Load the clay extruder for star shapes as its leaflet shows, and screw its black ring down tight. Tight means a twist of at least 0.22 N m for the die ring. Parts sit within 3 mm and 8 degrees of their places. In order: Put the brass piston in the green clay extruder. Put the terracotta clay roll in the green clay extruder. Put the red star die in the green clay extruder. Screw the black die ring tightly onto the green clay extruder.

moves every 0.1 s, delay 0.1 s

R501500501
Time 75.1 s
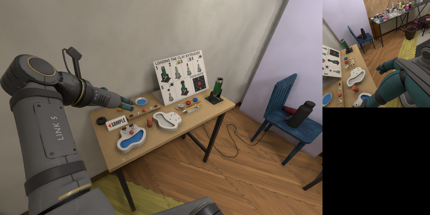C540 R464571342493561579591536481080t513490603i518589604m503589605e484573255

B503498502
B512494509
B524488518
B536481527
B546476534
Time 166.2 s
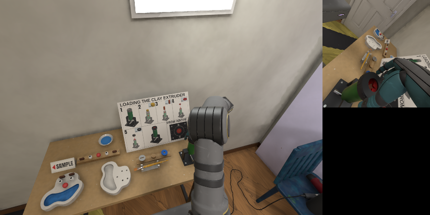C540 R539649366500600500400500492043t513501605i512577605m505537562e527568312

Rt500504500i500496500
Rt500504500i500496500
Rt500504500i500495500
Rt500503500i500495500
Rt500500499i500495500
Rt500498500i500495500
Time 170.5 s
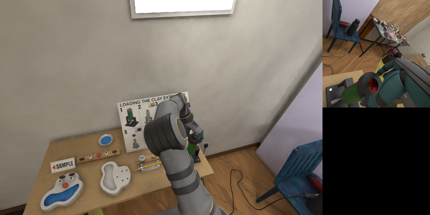C540 R540650365501600500564500423034t513506604i512568605m506538552e502577313

hold
hold
hold
hold
Rt500510500i501490499
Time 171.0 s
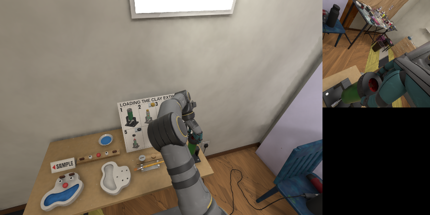C540 R540650365500600500553500415034t513506604i512569605m506538552e503578315

R500499501500496500500t500501500i500499500
R500499501500487500500t500499500i500501500
R500499500500474500500t500498500i500501500
R501500500501457500500t500497500i500501500
R501500501501442500500t500497500i500501500
R501500501500431500500t500493500i501508500m500499503
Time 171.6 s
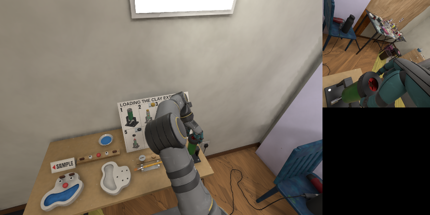C540 R540650365500600500579500439039t513503604i512572605m506538552e501573308

R501499501500425500500i501511500m500498506
R500499501500423500500i501507500m500499507
R499500501500422500500m500500506
R498501501500422500500m500500504
R498502501500424500500
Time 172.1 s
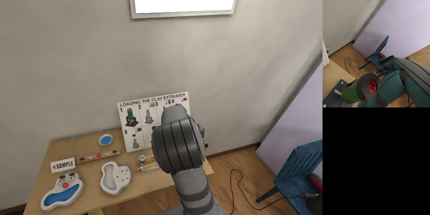C540 R541649366500600500595500532049t513497604i513581605m506537561e510559290

R497502500500430500500
R497502499500437500500m500500501
R497501499500444501500
R499500500500456500500
R500499501501467500500
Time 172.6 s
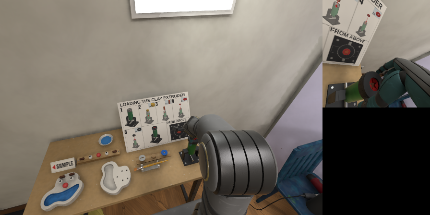C540 R539650366499600499540501592049t513497604i513581605m505536562e527554280

R501499501501476500500
R501499501501480500500
R501499501500481500500
R501499501500481499500
R501499501500481500500
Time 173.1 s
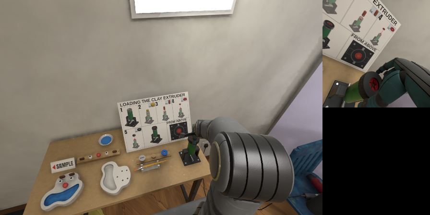C540 R540650366500600499510501599049t513497604i513581605m505536562e529554280

R500499501500479500500
R500499501500472500500
R499499502501462501500
R499499502501452501500
R499498503502442501500
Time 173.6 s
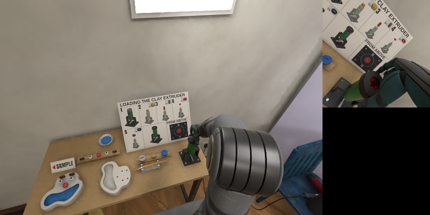C540 R539650366500600498467502594049t513497604i513581605m505536562e527555284

R499498503502433501500
R499499501501427501500
R500500500500424501500
R500501498500423501500
R500501498499427501500
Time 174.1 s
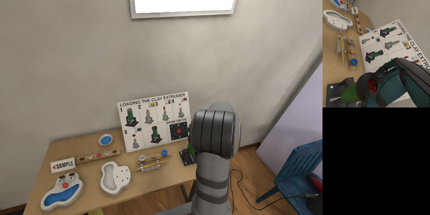C540 R539649366501600501404501528049t513497604i513581605m505536562e526563304

R500501498499445501500
hold
R501500499499486501500
hold
hold
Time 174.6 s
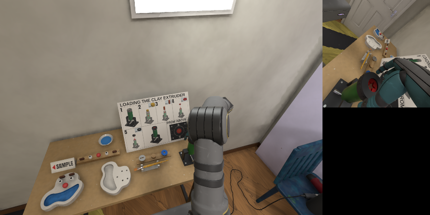C540 R539650366500600500400500491049t513497604i513581605m505536562e527569312

hold
Rt500504500i500498500
Rt500506500i500496500
Rt500506500i500496500
Rt500505500i500496500
Rt500506500i500496500
Ri500496500
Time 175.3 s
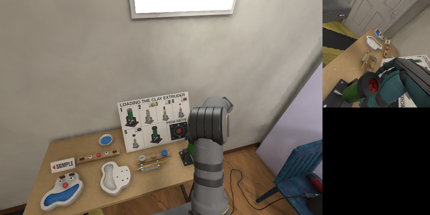C540 R539650365500600500400500491038t513505604i513575606m505536562e527569312

Rt500499500i500496500
Rt500499500i500496500
Ri500496500
Ri500496500
R500500500500503500500t500502500i499500500
R500500501500521500500t500508500i500494499m500500499
R500500501500542500500t500514500i501488499m500500497e495482476
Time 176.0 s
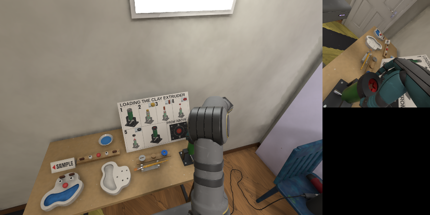C540 R539650365500600500400500495035t513505604i513570605m505536562e527568312

R500500501500560500500t501518499i502483498
R500499501500569500500i501484498m500500497
R501499501500572500500t502519498i501483497m500500497
R501500500500573500500
R501500500500571500500m500500497
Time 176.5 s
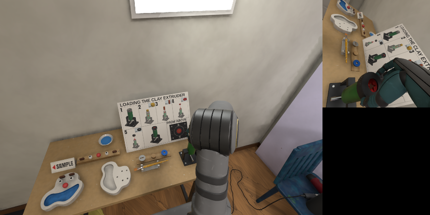C540 R539650366500600500423501564033t513506604i513568605m506536558e526558295

R501500499500569500500
R501500500500557500500
R500499500501542500500i501483498m500500498
R500499500501530499500
R500500501501523499500
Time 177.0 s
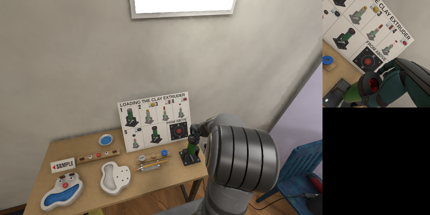C540 R540650366500600499491501600032t512508604i513570605m506537554e529554281

R500500501501520499500t502516499m500501499
R500500501501519500500
R500500501500519500500
R500500501500521500500e489500501
R500500501500527499500
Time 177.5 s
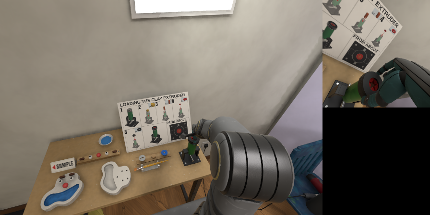C540 R540650366499600500520501598033t512508605i513570605m506537553e529554279

R501499502500533499500e455505506
R501499502500538499500
R501498501501546498500
R502499501500556498500t503516498i501481497
R501499500500565499500
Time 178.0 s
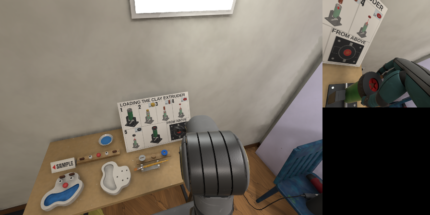C540 R540650366499600500565501576033t513507605i512569605m506537553e509558283

R501500500500570499500e438539531
R500500500500572500500
R500500499500573499500
R499500499500573500500
R499500499500573500500
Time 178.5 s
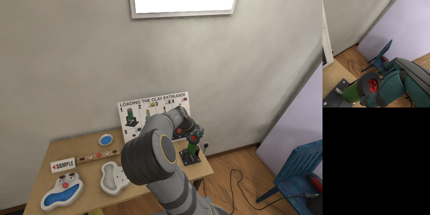C540 R540650366500600500600500502034t513506604i512568605m506537553e490573296

R499500499499573500500
R499500500499573500500
R499500500499560500500t500518498i503483498
R499499500499539501500
hold
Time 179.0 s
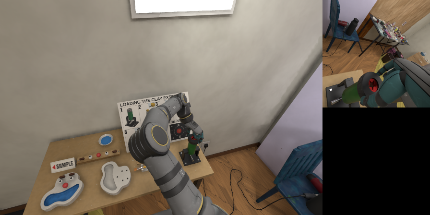C540 R540650365501600500563500422033t513507604i513569605m506537553e493586314

hold
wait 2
R500499500500500500500t501516499i501483498
Rt500508500i500492500
R500500500500497500500t500499500i499500500
R501500500500488500500i500501500
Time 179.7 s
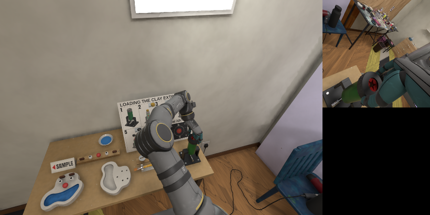C540 R540650365500600500555500416034t512506604i513570606m506537553e494586315

R501500500500476500500t500499500i500501500
R501499501500459500500t500498500i501502500
R501499501500445500500t500497500i501503500
R501499501500436500500t500491500i500510500m500499504
R501500501500431500500m500499506
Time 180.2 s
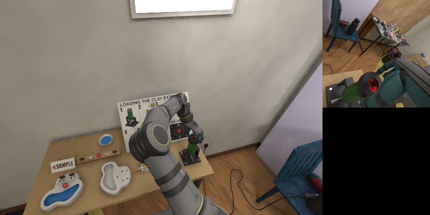C540 R540650365500600500584500446040t513503604i514574606m506537553e490579305

R500500501500429500500t500496500i499505500m500499506
R500500501500428500500m500500505
R499500501500428500500t500501500
R499501501500429500500t500501500
R499501500500429500500m500500501
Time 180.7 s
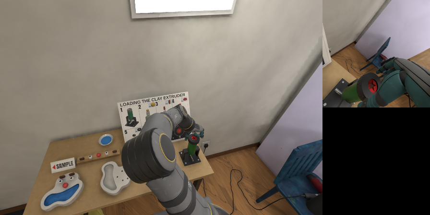C540 R541649366500600499590501543048t513497605i513581606m506536561e498564288

R498502500501431500500
R498502500501444500500
R498502500501459500500
R499501501501472500500
R499501501500478501500
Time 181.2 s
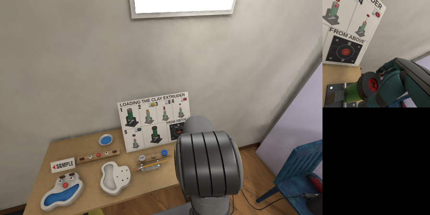C540 R540650366501600500540500591048t513498605i513581606m506536562e520555280

R500500501500480501500
R500499501500481501500
R501498501500481500500
R501499500500481500500
R501499501500479500500
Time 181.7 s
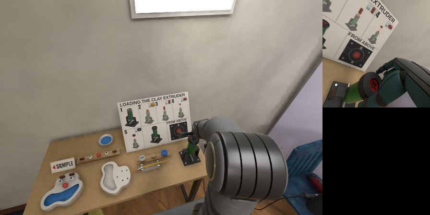C540 R540650366500600499517501599048t513498605i513581606m506536562e528554280

R500500501500478500500
R499499502501477500500
R499499502501477500500
R499499502501477500500
R500499501501473500500
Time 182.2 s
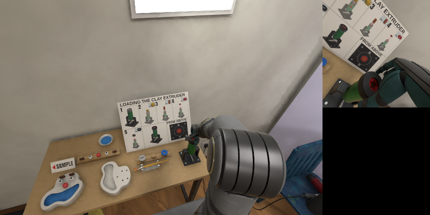C540 R540650366500600499488501599048t513498605i513581606m506536562e528554282

R500499501500460501500
R500499501500453501500
R500499501500461501500
R500500501501476501500
hold
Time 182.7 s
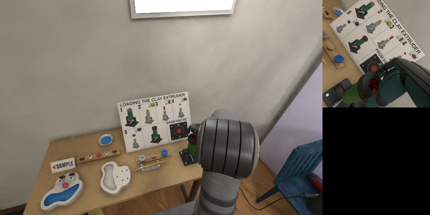C540 R539650366500600500444500583048t513498605i513581606m506536562e525557291

hold
R500500500
hold
Rt500504500i500497500
Rt500505500i500496500
hold
Rt500504500i500497500
Rt500504500i500497500
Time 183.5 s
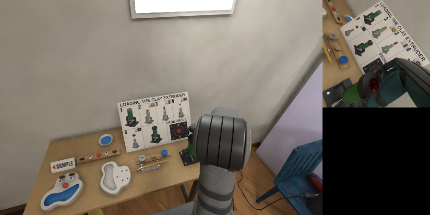C540 R539650366500600500441500581038t513504605i513575606m506536562e525557292

Rt500504500i500497500
Rt500504500i500497500
Rt500499500i500497500
Rt500498500i500497500
Ri500497500
Ri500497500
Ri500497500
R500500501500506500500t500501500i500500499
R501500501500524499500t500508500i500494499m500500499
R501500501500540500500t501514500i501488499m500500497
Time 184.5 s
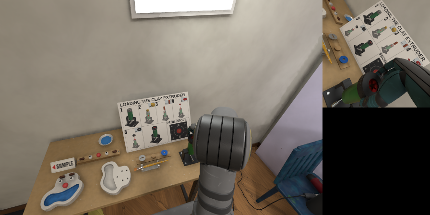C540 R539650366500600500443500582036t513504605i513570605m506536562e525557291

R501500500500543500500t501517499i501485499
R501500500500538500500m500500497
R500500500500531500500t502518498i501483497m500500497
R500500500500527500500
R500500500500525500500m500500497
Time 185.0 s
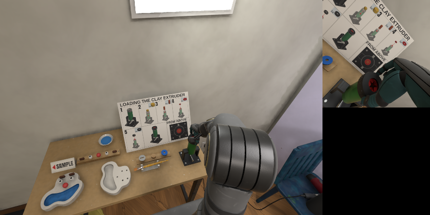C540 R540650366500600499492501600032t512507605i513569605m506536557e528554281

R500500501500524500500
R500500501500523500500
R500500501500522500500t502515499i501482498m500501498
R500500501500521500500
R500499501500521500500e474502502
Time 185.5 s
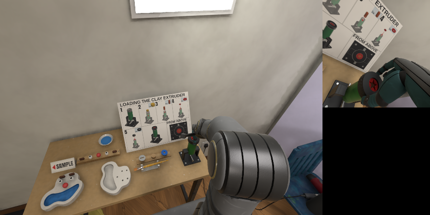C540 R540650366499600499519501598033t512508605i513570605m506537554e527554280

R501499501500521499500
R501499501500521499500
R501499501500530499500
R501499500500544499500e428523510
R501499500500557499500
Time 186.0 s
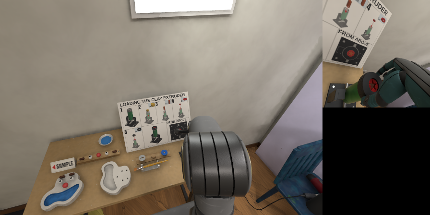C540 R540650366500600500548501588033t513507605i513569605m506537553e510557282

R501499500500566499500
R500500500500569499500
R500500500501570500500
R500500499500570500500t501518498m500501499
R500500499500570500500
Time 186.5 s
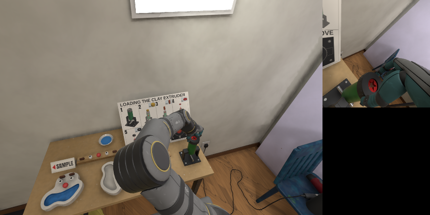C540 R540650366500600500598500522034t513506605i513568605m506537553e486575293

R499500499500571500500
R499500499500571500500
R499500499499571500500
R500500500499570501500
R500500500499557501500
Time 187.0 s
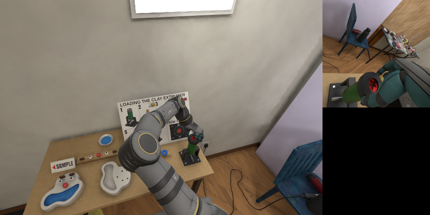C540 R540650365501600500570500428034t513507605i513569605m506538553e488589312

R500500500499537501500
hold
hold
hold
R500499500500501500500
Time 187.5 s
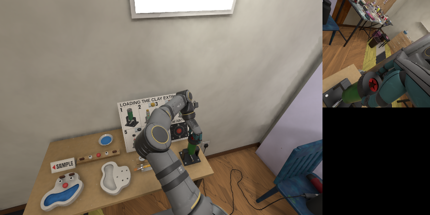C540 R540650365500600499544500410034t512507604i513569605m506538553e493592318

hold
hold
R500499500501503500500t504522497i501477495
R500500500501507500500t504523497i501476495
R500500500500512500500
R500499500500514500500t504524496i502476495
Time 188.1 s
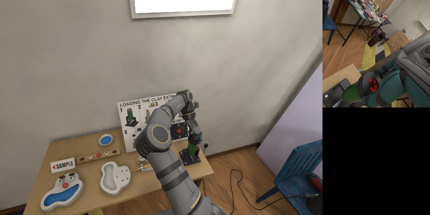C540 R540650365500600500540500408033t512507605i513569605m506538553e493592319

R500499500500515500500
R500499500500516500500
R500500500500516500500
R500499500500516500500
R500499500500514500500t507524497
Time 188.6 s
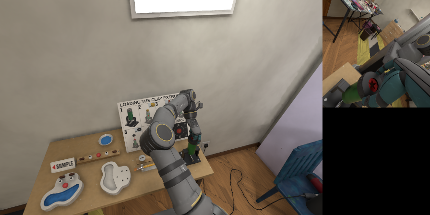C540 R540650365501600499522499402033t510507604i515569605m506538553e497593321

R500499500500512500500
R500499500501509501500
R500499500501508501500t510524497
R500499500501507501500
R500500500500507500500
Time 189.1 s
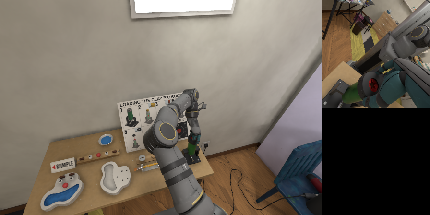C540 R540650365500600500509500400033t509507604i515568605m506538553e498594323

R500500500500506500500
R500500500500506500500t512524496i499477495
R500499500500506500500
R500499500500507500500
R500500500500499500500t513525496
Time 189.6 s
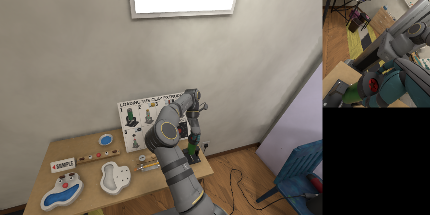C540 R540650365500600500503500400033t509507604i515568605m506538553e499594323

hold
hold
Rt513525496
hold
Rt508515499i499486498
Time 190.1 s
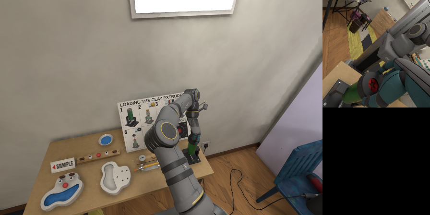C540 R540650365500600500506500400034t511507604i514569605m506538553e499594323

Rt501503500i500498500
Rt500499500i500501500
Rt500499500i500501500
R501495500t501498500i500501500
R501485500t501498500i500502500
R500473496t502494500i500507500m500499503
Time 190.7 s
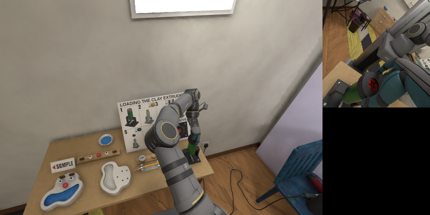C540 R540648365500600500505500400039t510503604i515572605m506538553e499593323

R499463488t502491500i499512500m500500505
R498460479i499509500m500500505e497469479
R497466475t501497500i499504500m500500505e496468476
R498475476m500499504e495474478
Ri499500500m500499504
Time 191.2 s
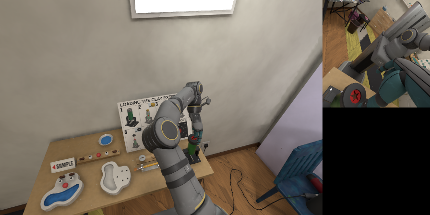C540 R539636359500600500505500400051t512496604i513583606m506537560e498583316

hold
R500498497
hold
hold
hold
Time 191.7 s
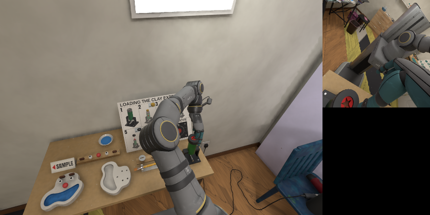C540 R539635356500600500505500400050t512496604i513583605m506537562e497582314

hold
hold
hold
hold
hold
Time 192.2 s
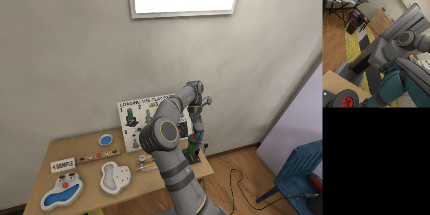C540 R539635356500600500505500400050t512496604i513583606m506537562e497582314

done
